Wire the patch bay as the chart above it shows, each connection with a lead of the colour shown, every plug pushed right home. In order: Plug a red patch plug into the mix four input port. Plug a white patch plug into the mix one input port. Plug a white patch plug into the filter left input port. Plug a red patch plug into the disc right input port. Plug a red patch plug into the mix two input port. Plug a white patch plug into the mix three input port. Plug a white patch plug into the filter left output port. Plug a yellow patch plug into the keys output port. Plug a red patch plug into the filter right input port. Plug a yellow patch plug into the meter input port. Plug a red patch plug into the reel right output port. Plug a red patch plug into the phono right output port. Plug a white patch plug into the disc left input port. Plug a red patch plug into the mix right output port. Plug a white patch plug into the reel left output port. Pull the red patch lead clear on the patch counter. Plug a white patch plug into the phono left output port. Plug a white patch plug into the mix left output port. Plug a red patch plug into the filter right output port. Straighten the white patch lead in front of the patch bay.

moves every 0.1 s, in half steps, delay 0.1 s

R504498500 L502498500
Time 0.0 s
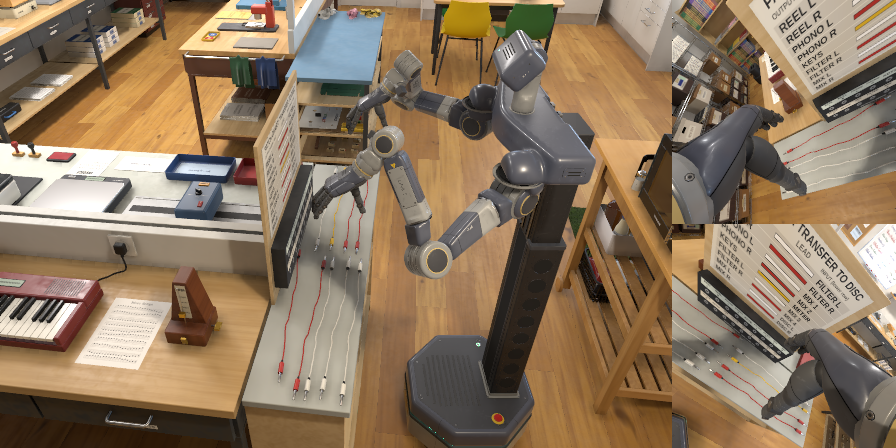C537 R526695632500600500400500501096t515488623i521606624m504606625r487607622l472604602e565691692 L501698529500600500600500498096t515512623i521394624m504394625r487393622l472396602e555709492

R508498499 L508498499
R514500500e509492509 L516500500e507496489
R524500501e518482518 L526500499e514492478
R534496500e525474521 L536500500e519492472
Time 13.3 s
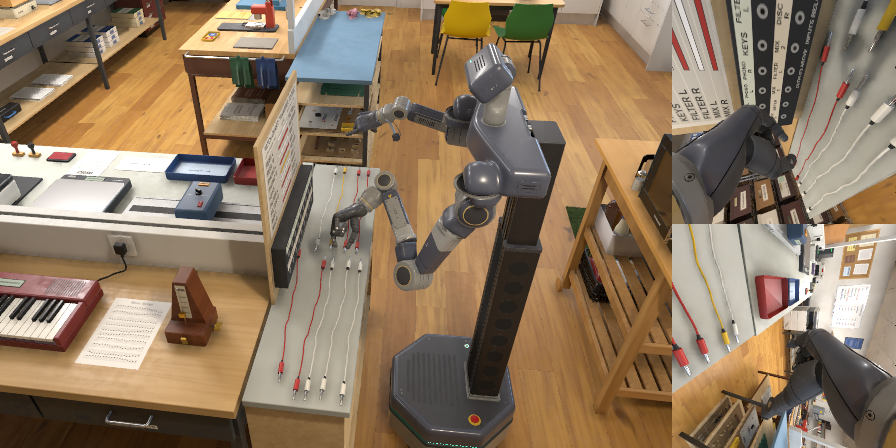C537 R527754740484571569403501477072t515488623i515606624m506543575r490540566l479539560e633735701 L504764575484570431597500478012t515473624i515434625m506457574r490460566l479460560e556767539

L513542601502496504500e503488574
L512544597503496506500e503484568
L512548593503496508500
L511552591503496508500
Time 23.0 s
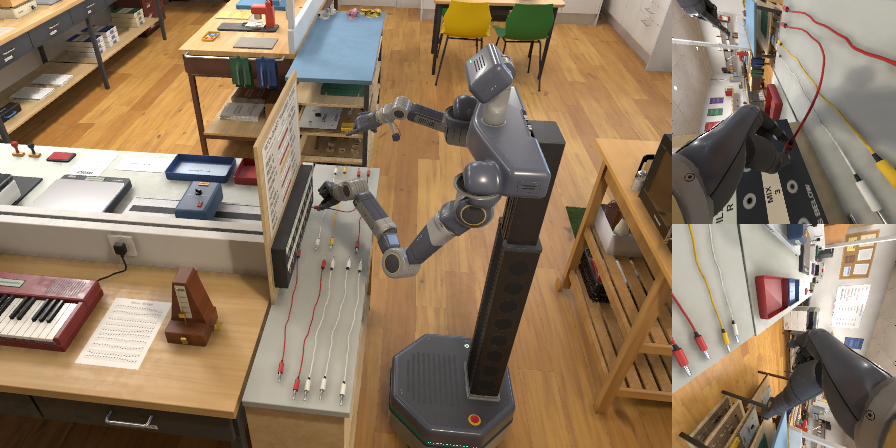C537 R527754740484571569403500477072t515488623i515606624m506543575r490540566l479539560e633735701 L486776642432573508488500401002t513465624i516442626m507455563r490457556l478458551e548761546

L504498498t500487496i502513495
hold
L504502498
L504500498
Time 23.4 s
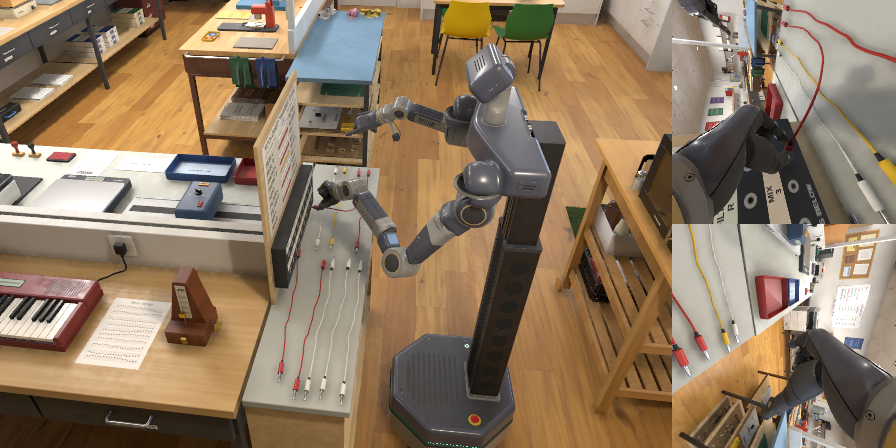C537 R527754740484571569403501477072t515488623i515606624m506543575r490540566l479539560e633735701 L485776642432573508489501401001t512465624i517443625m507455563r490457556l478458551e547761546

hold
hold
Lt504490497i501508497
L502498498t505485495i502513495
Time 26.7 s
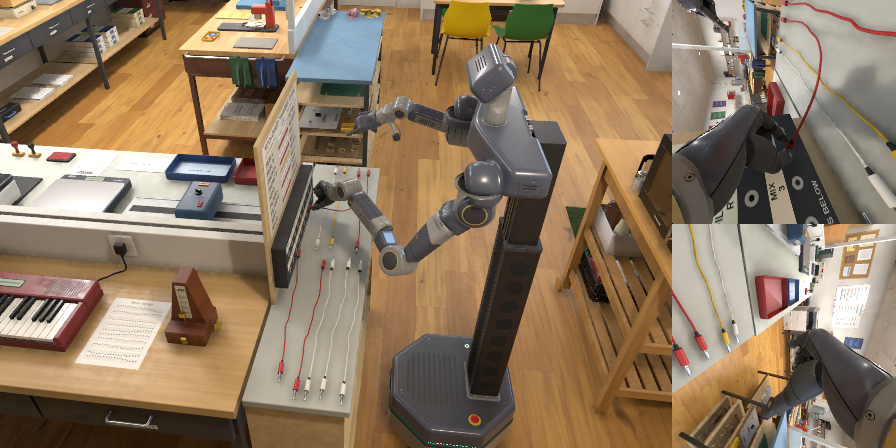C537 R527753740484571569403500477072t515488623i515606624m506543575r490540566l479539560e633735701 L481775642430571510486500401000t517464624i516443625m507455563r490458557l478459551e545759546

L491500495t500502500i500498500
L495500495t499503500i500497500
L501500496500500502500t500504500i500497500
Lt499506500i499494500m500500502r500500502l500500502
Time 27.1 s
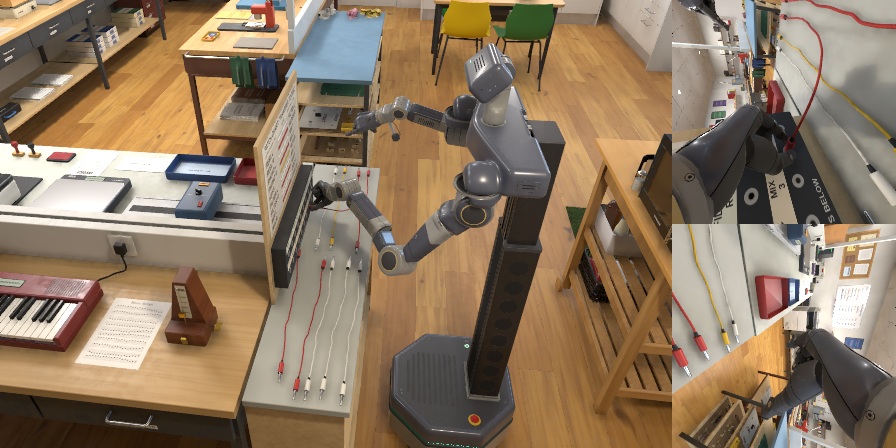C537 R526754740484571569403501477072t515488623i515606624m506543575r490540566l479539560e633735701 L479775642430571510486500401005t517467624i516439626m507456564r490459558l478459552e545759546

Li499494499m500500504r500502503
Lt499503500i499496500r500500505l501502503
L504500498t499501500i500499500m499500507r500500504l500501503
L526500495i500501500
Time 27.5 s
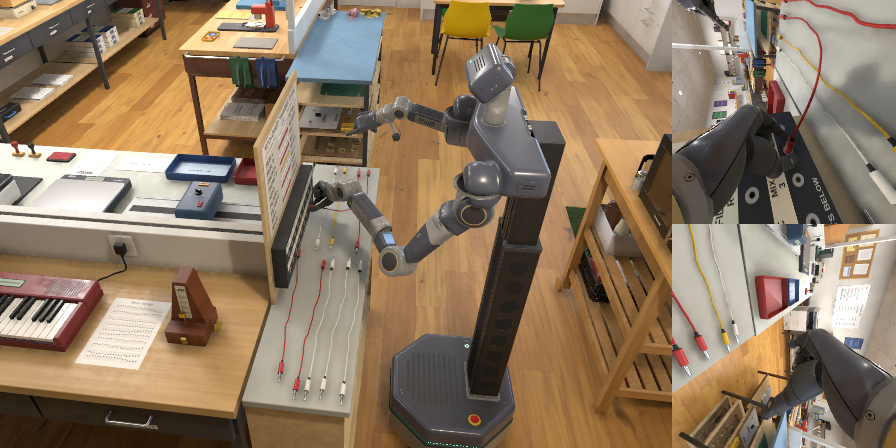C537 R527753740484571569403500477072t515488623i515606624m506543575r490540566l479539560e633735701 L479775642429570510486500401013t516472624i515433625m507456568r491460562l479460555e545759546

Rt500502500i500499500 L553498491m500500505r500500502l500500502
R500498488t500510502i500491502 L551496492r500500502
R499496472500502500500t500513501i500488501 L529496492r500500502l501501503
R492498449500504500500t500514501i500485501 L516490486500498500500l500500502
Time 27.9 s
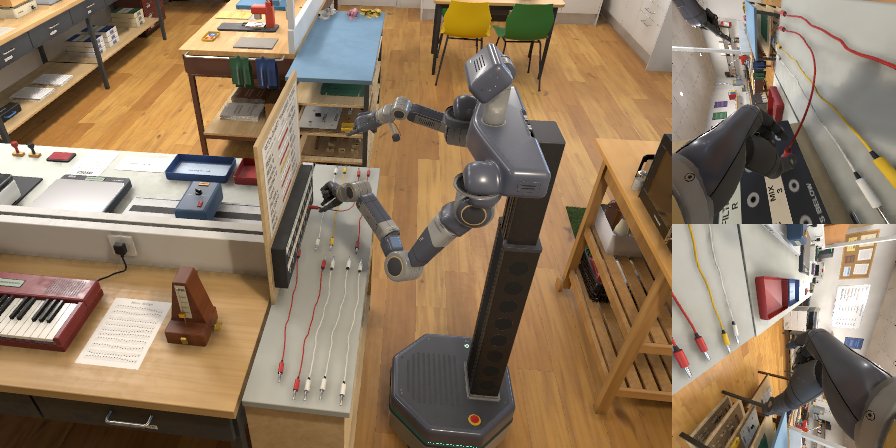C537 R527754739485571569403501477062t515494624i515600625m506543575r490540566l479539560e633735701 L488775641429570510486500401012t516473624i516434625m507457574r491460565l478460557e550762544

R484500423500504500500t500511500i500488500 L519480471500494500500
R482500405500506500500t500511500i500488500 L519472443500490500500l500500501
R481500396500508500500t500512500i500488500 L518470417500484500500
R482500391500508500500t500511500i500488500e444524503 L518474401500480498500
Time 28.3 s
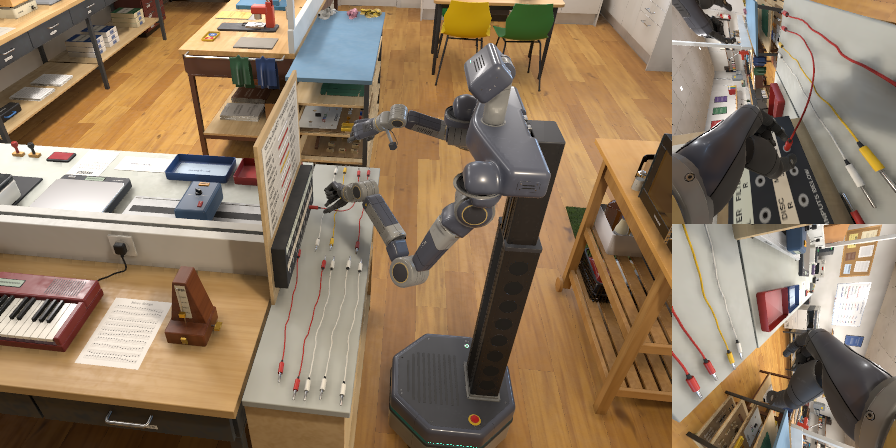C537 R523754722487571569402500481038t515509625i515582625m506543575r490540566l479539560e629740700 L492771632429570506492500400012t516473624i516434625m507457574r490460566l478461560e554765541

R483500393500506500500t500510500i500488500 L515478397500480498500
R481502394500506500500t500509500i500490500 L511482394500480500500
R478504392500508500500t500509500i500495500 L505486393498478500500
R478506392500508500500t500501499i500497499 L502488391498478500500
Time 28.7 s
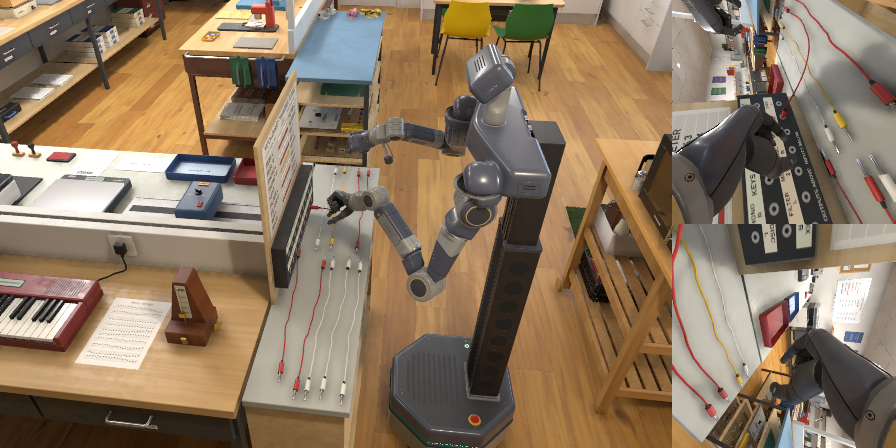C537 R519754699490571570401500486019t515522625i516568626m506543575r490540566l479539560e615746700 L494766609429570496507501400012t516473624i516434625m507457574r491460566l478461560e566771534

R478506392502506500500t500500499i500499500e392512487 L503490393500478500500
R479506394502506500500t500502499i500498499e386506478 L503490393500478500500
R479508394500508500500t501511498i501491498m500500498r500500498l500500498e385506464 L501490393498478498500
R481508394500508500500t501517497i502485496m500500497r500500497e385506450 L498490391498478498500
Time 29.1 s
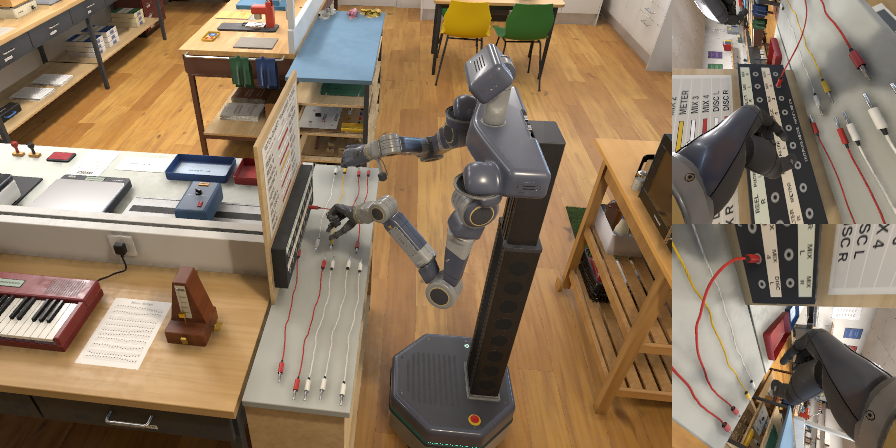C537 R514756675494571570400500492014t515525624i516566625m506543574r490540566l479539560e591749697 L495764585431570485523501403012t516473624i516434625m507457574r491460566l478461560e579775532

R480508392500506500500t501516496i502485496m500500497r500500497l501500497e390504439 L498490389500478500500
R479510394500506500500t499494502i498508502m500500502r500500502l500500501e400502430 L498490391500478500500
R477510396500506500500m500500502r500500502e436538393 L499490393498478500500
R477514398500506500500m500500502l500500502e478574356 L497490396498480500500
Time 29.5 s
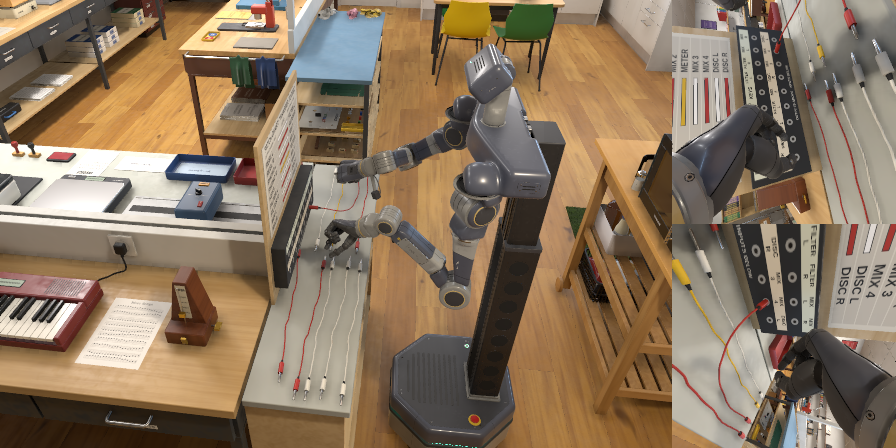C537 R509758653498571571400499498002t516534623i516559624m506543573r490540565l479539558e568750684 L494762561434571473538501408012t516473624i516434625m507457574r491460566l478461560e588776532

R483522397500506500500r500500501e496568353 L496490392500480500500
R485528399502506500500e495538378 L498490389500478500500
R481532400502504500500e486512401 L497492394500478500500
R480536402500504502500e483500415 L495490396498478498500
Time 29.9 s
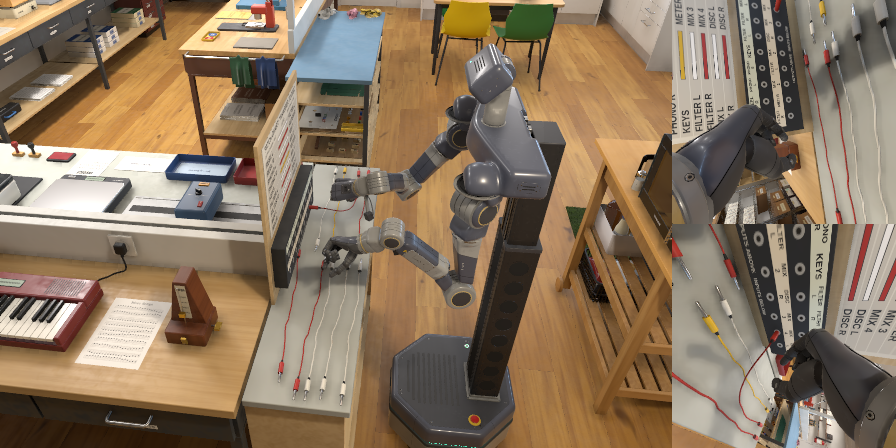C537 R505763630503571571400500503012t515527624i515566625m506543574r490540566l479539559e564762654 L493760537439571463552501415012t516473624i516434625m507457574r491460566l478461560e589776533

R480540404500506504500e481490426 L495488396498478498500
R482542405499504504500e478484434 L495488396500478500500
R484544407499504506500e478480436 L497492394500478500500
R487550411499506508500 L499490395500478500500
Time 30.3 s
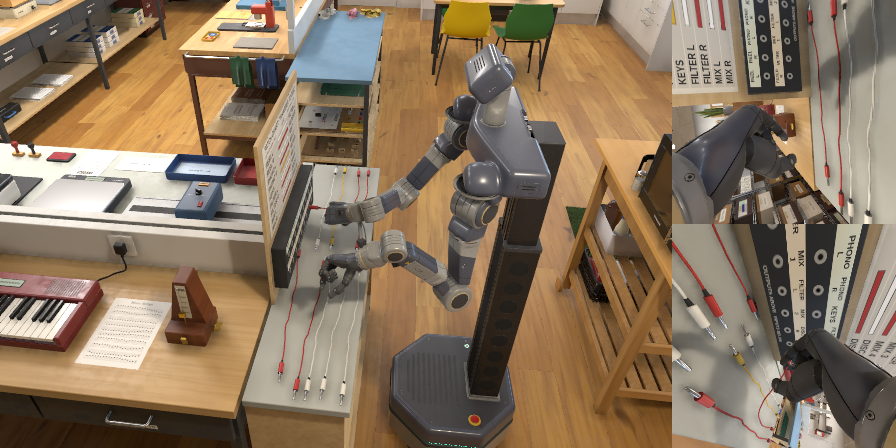C537 R500773609504571571400498507013t515527624i515566625m506543574r490540566l479539559e559760637 L492758513447571454566500424012t516473624i516434625m507457574r491460566l478461560e585775530

R487554413499506510500 L499488397500478500500
R491554425499504510500 L497490398498478500500
R493550440499502510500 L497490396498478500500
R495540458499502508500 L497492398500480500500
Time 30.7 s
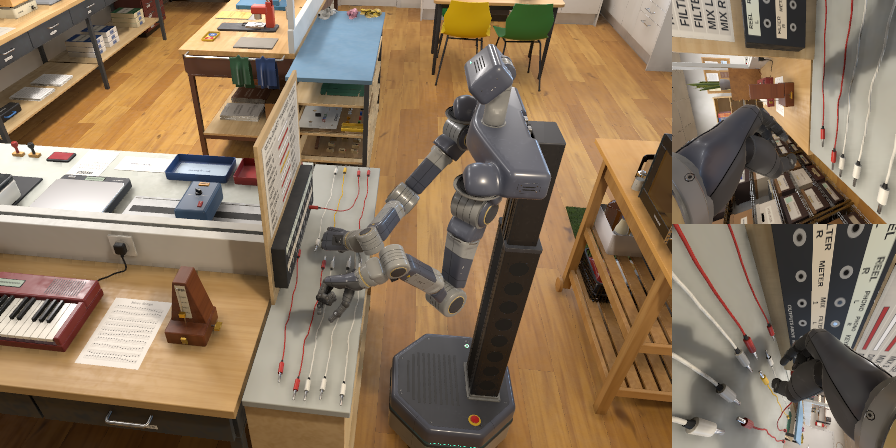C537 R497784591502570571401491512013t515527624i515566625m506543574r490540566l479539559e557756622 L491756489455571446577500436012t516473624i516434625m507457574r491460566l478461560e579774524

R497528476 L497494400500480500500
R499516490498500502500 L496492408498480500500
L496490424498482500500
R502500502 L499492444498488500500
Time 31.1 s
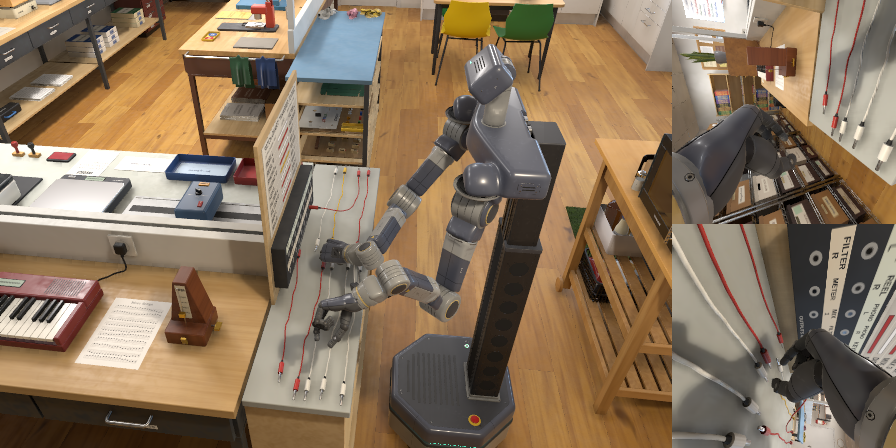C537 R496790585501570571401488513013t515527624i515566625m506543574r490540566l479539559e557753615 L490755467464571440586500448012t516473624i516434625m507457574r491460566l478461560e573771516

L501494462498492500500
L501496480
hold
L502498502
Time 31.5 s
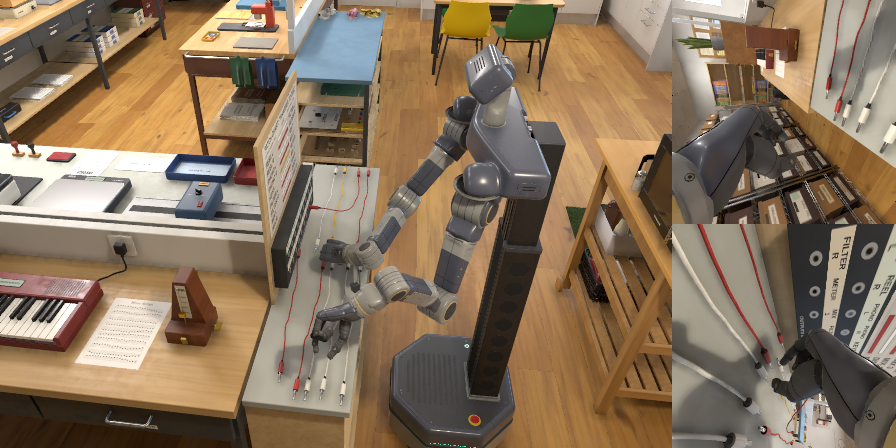C537 R496790585501571571401488513013t515527624i515566625m506543574r490540566l479539559e557753616 L490755460467571438588499453012t516473624i516434625m507457574r491460566l478461560e570769512

hold
hold
R502498502
hold
L505498505
R502498504
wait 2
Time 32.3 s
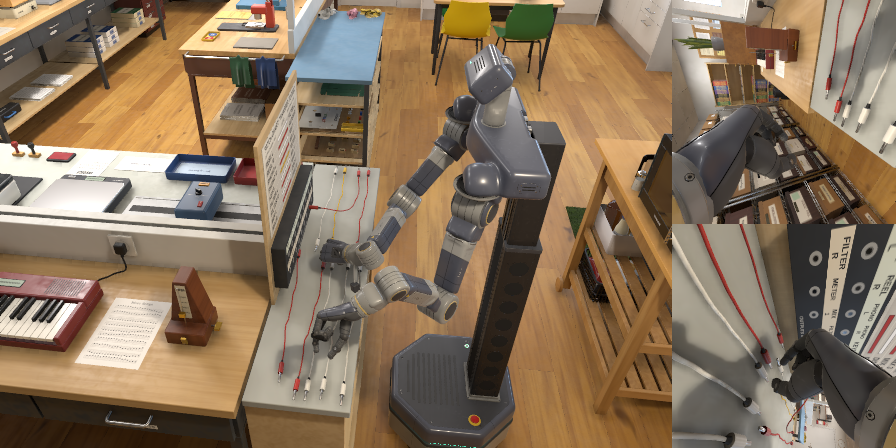C537 R496790586501571571401488513013t515527624i515566625m506543574r490540566l479539559e557754616 L490755460467571438588499453012t516473624i516434625m507457574r491460566l478461560e571769512

hold
R502510502500502502500
R502522504
R503526506
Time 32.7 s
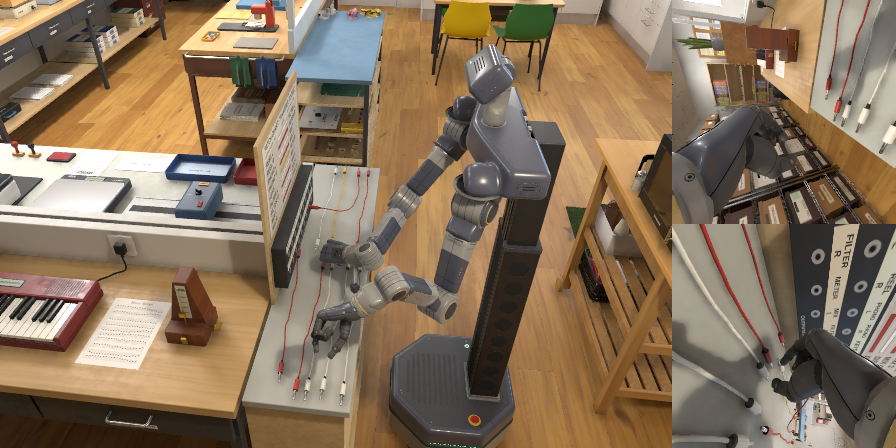C537 R496792586501570571402488513013t515527624i515566625m506543574r490540566l479539559e557754615 L490755460467571438588499453012t516473624i516434625m507457574r491460566l478461560e571769512

R502524504500502500500
R500520502
R500514500
R502510502
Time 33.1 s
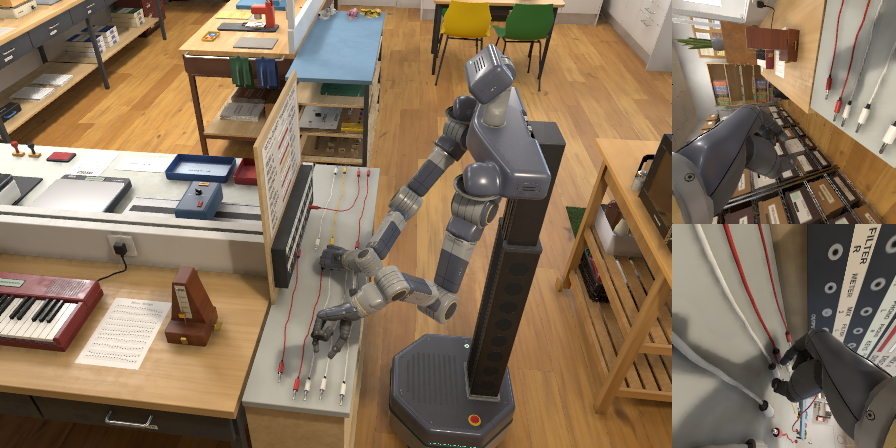C537 R496797586502570571402488514013t515527624i515566625m506543574r490540566l479539559e558754614 L490755460467571438588499453012t516473624i516434625m507457574r491460566l478461560e571769512

R504508503
R504506503
R504506501
R504508501
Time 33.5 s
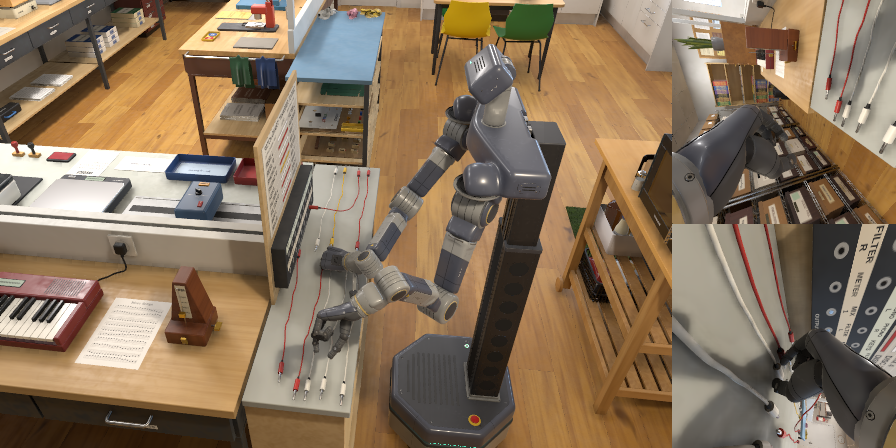C537 R496799586502570571402488514012t514527624i515566625m506543574r490540566l479539559e559754614 L490755460467571438588499453012t516473624i516434625m507457574r491460566l478461560e571769512

R504510503
Rt503499500
Rt505498501
Rt505502501i500497500
Rt504503501i500496500
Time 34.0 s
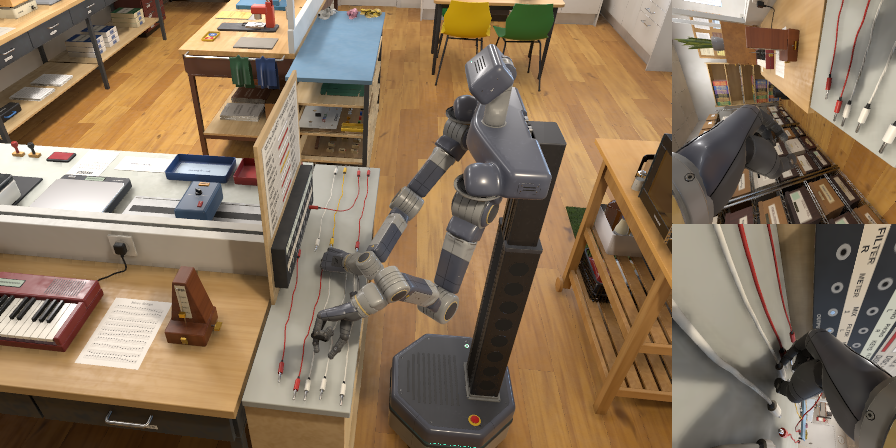C537 R496799586501570571402488514011t511529623i515566625m506543574r490540566l479539559e559754614 L490755460467571438588499453012t516473624i516434625m507457574r491460566l478461560e571769512

R503506506t504504500
Rt504505500i501496500
Ri500496500
Rt504505500i500496500
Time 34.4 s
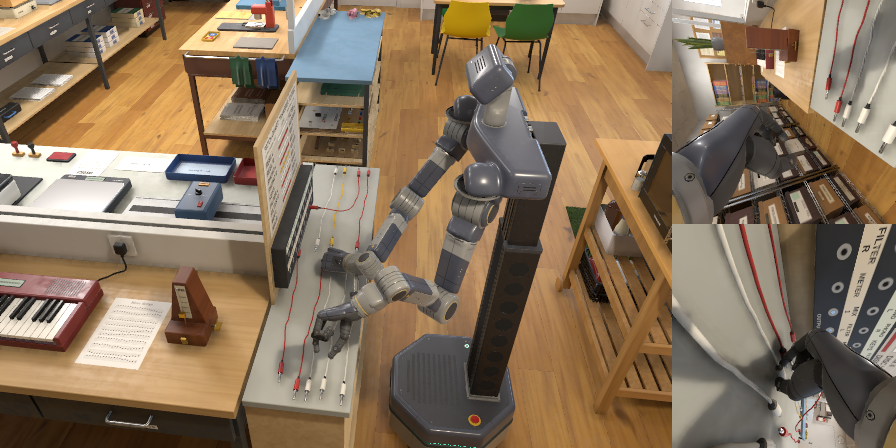C537 R496799586502570571402488514006t511531624i515562625m506543574r490540566l479539559e559754614 L490755460467571438588499453012t516473624i516434625m507457574r491460566l478461560e571769512

Rt504505500i500496500
Rt504505500i500499500
Rt505505499i501496499
Rt506511496i502489496m500500497r500500498l500500498
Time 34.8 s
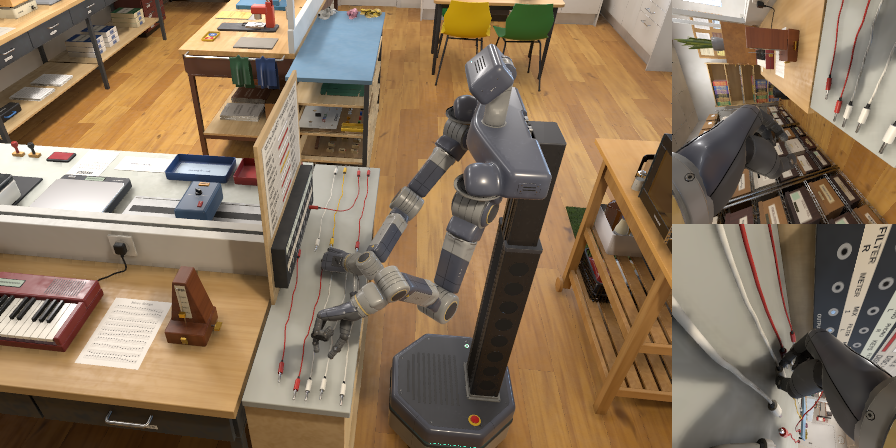C537 R496799586502570571402488514003t510533624i516559626m506543574r490540566l479539559e559754614 L490755460467571438588499453012t516473624i516434625m507457574r491460566l478461560e571769512

Rt506518494i503482493r500500497l501500497
Ri503482493m500500497r500500497
Rt505517494i503482493m500500497r500500497l501501497
Rm500500497r500500497
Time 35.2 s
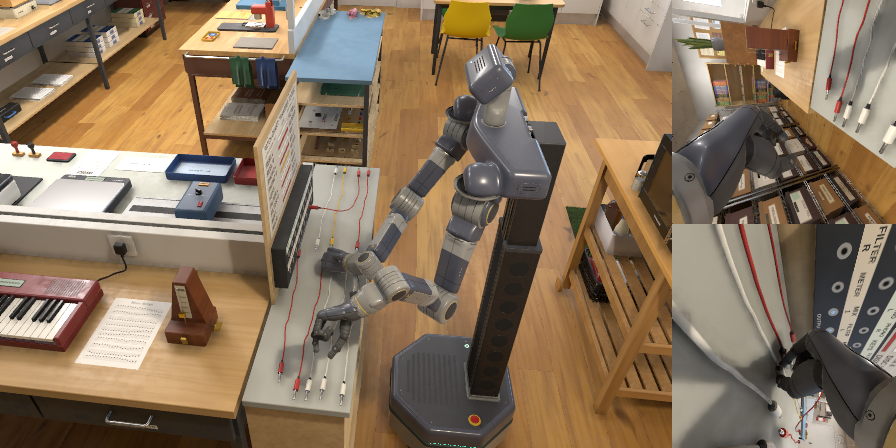C537 R496799586501570571402487514000t511535624i516558625m506544571r490540563l479539557e559754614 L490755460467571438588499453012t516473624i516434625m507457574r491460566l478461560e571769512

Rm500500497r500500497l500500498
R502504504500500500500m500500497r500500497l500500498
hold
Rm500500497r500501497l500501498
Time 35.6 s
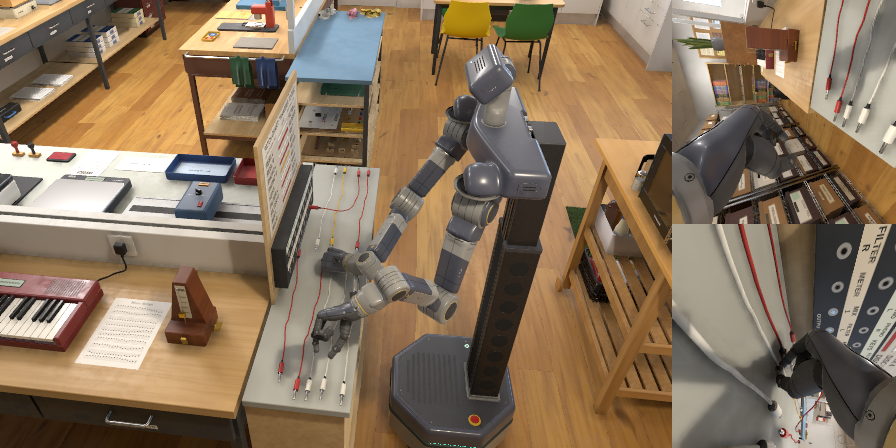C537 R496799586501570571402487514000t511536623i516558625m506544568r490540560l479540554e559754614 L490755460467571438588499453012t516473624i516434625m507457574r491460566l478461560e571769512

hold
R502502502m500500497l500501498
R502490500500498496500m500501498r499501499l500501499
R501472496499492492500
R499448490499484488500t504514495i503485494m500501499r500502499
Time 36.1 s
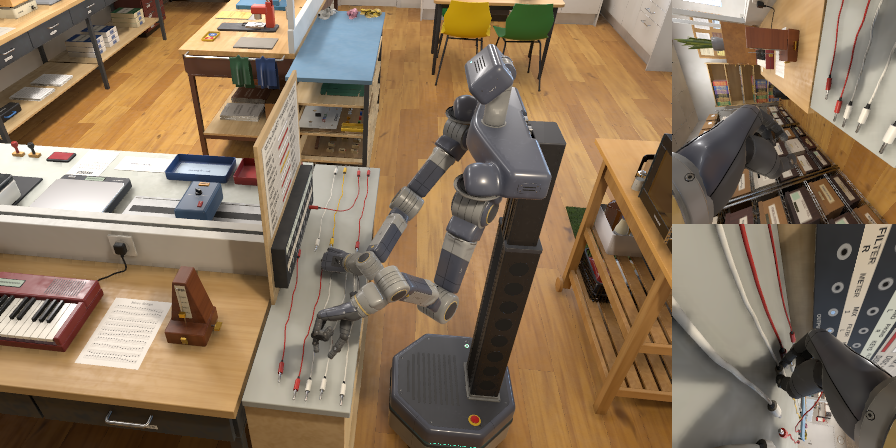C537 R496799586502570571402488514001t512535624i516558625m507544564r490541557l478541551e559754614 L490755460467571438588499453012t516473624i516434625m507457574r491460566l478461560e571769512

R499432488498474486500t503508498i502490497
R497430492501468490500t503507498i501492497
R498436496501464492500t503508498i501491497
R496444497501462496500t502508498i501492497r499501500
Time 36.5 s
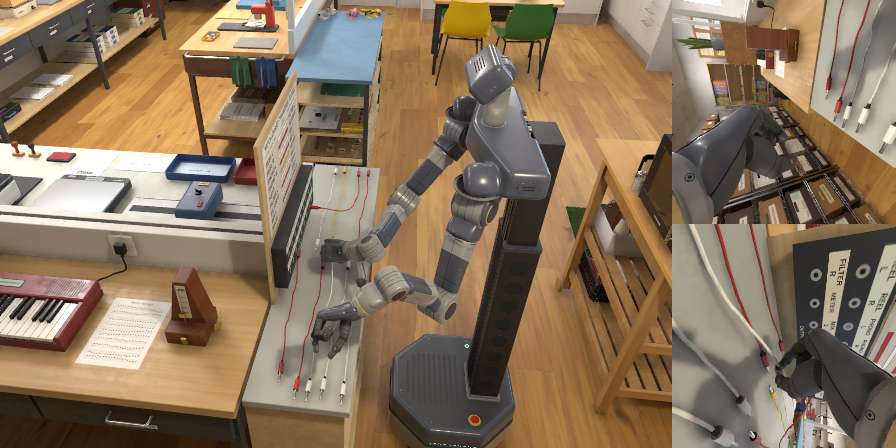C537 R495786583495571571400497496002t512535624i516558625m507545563r490542556l478541551e557755619 L490755460467571438588499453012t516473624i516434625m507457574r491460566l478461560e571769512

R494450499502462498500e493504537
R496456499500462500500e493504539
R498462498500462500500
R498468500500462500500
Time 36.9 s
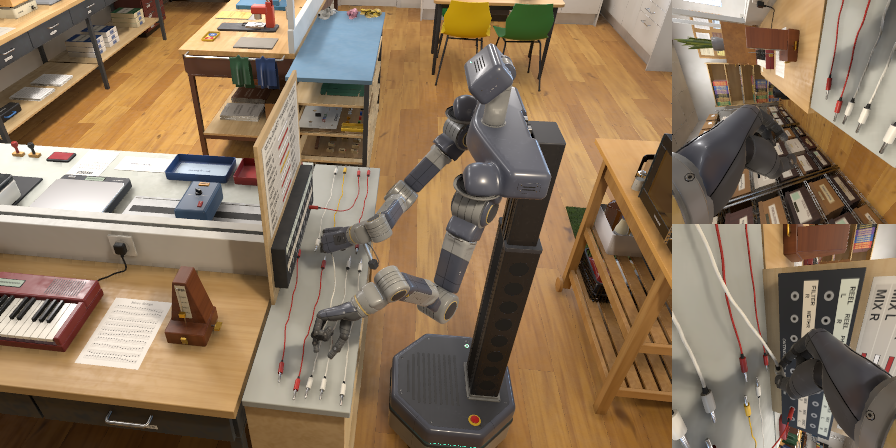C537 R493775582476571567406499467002t512534624i516558625m507545563r490543556l478541551e556756628 L490755460467571438588499453012t516473624i516434625m507457574r491460566l478461560e571769512

R496470500500462500500
R496476502500462500500
R496480502500462500500
R496484502500462500500
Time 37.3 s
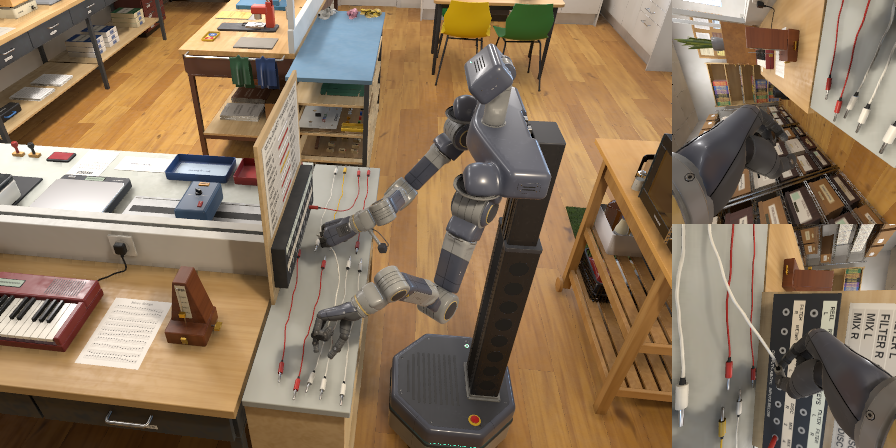C537 R491769582458570557419500441002t512534624i516558625m507545563r490543556l478541551e557759636 L490755460467571438588499453012t516473624i516434625m507457574r491460566l478461560e571769512

R496488502500464500500t501509497i501492497
R496492502500462500500t501508498i501493498
R499494504500462500500
R499496506500462500500t501509498i501491498
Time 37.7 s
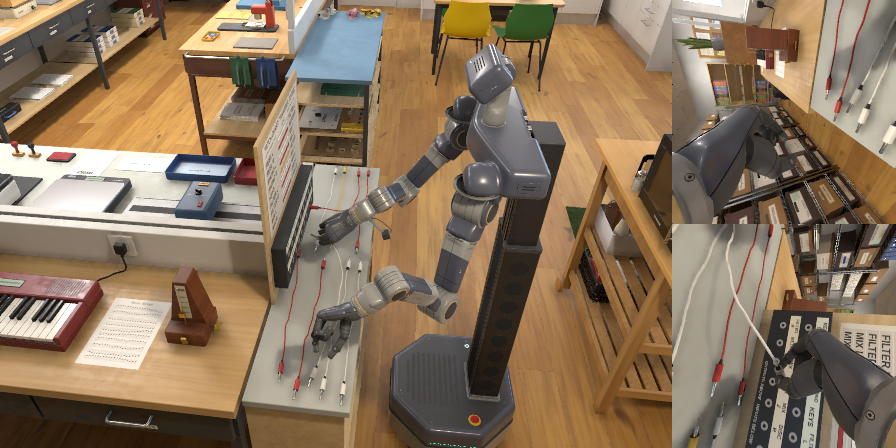C537 R489766581443570543440500420002t512534624i516558625m507545563r490543556l478541551e560761644 L490755460467571438588499453012t516473624i516434625m507457574r491460566l478461560e571769512

R497500504500462500500t501508498i501492497
R495504505500462500500t502509498i502491497
R492512503500462500500
R490528501500466498500t502511497i501489497
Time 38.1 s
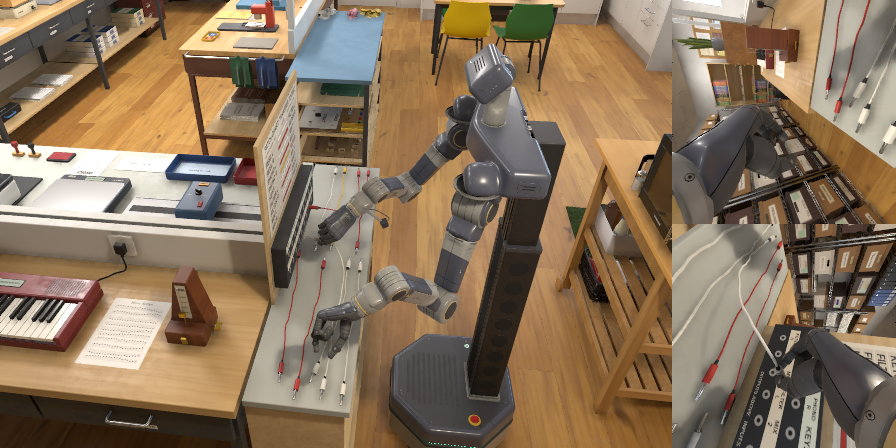C537 R487766581433570525465501406002t511534624i516558625m507545563r490543556l478541551e564763652 L490755460467571438588499453012t516473624i516434625m507457574r491460566l478461560e571769512

R488542500500474498500t502509497i501491497
R490542499498484500500t502507498i501492497
R492534499498490500500
R494518501t502508498
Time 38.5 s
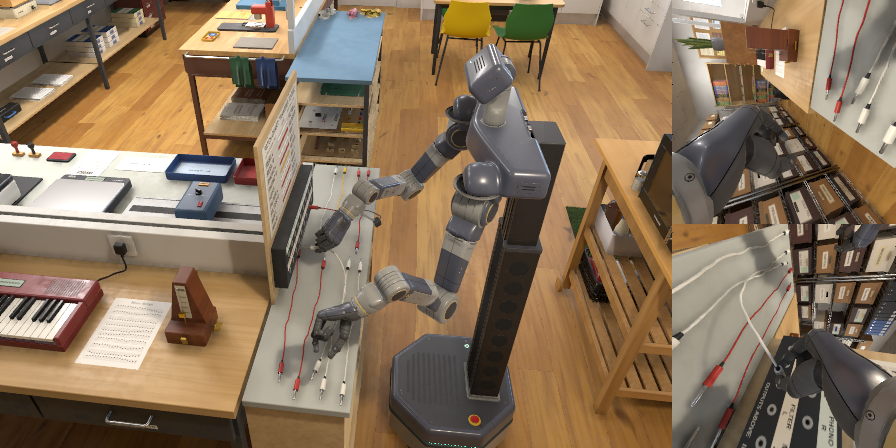C537 R484774580430570512484501401002t511534624i517558625m507545563r490543556l478541551e567764656 L490755460467571438588499453012t516473624i516434625m507457574r491460566l478461560e571769512

R494504503
hold
R500498502
hold
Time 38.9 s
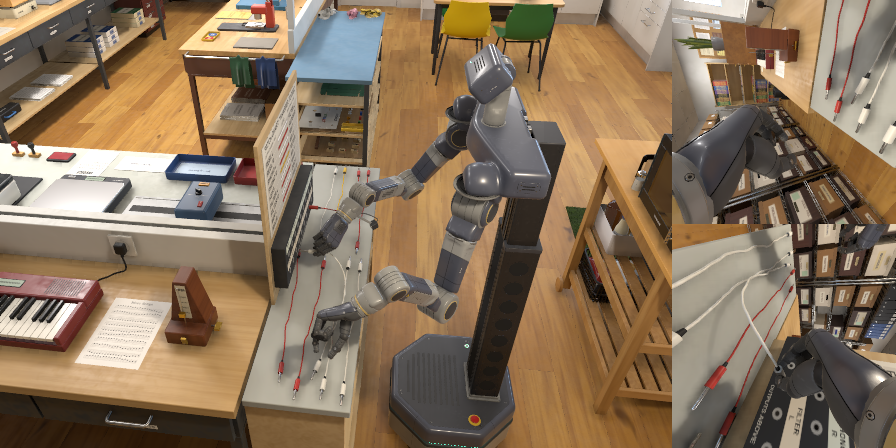C537 R482776580430571510486500401002t511534624i517558625m507545563r490543556l478541551e566763657 L490755460467571438588499453012t516473624i516434625m507457574r491460566l478461560e571769512

hold
R500498502
R498498502500508498500
R496496500498514496500
R496496500498510498500
